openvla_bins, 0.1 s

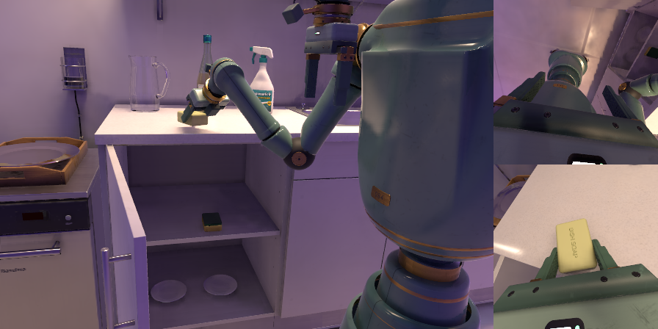R -160 -145 1075, -52 43 74, 76 -15 63, 60. L 144 -130 652, -5 96 29, -25 -29 92, 110. Camera 1132, 5 -96 -29

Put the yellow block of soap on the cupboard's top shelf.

129 121 126 128 128 128 106 128 128 128 128 128 128 255
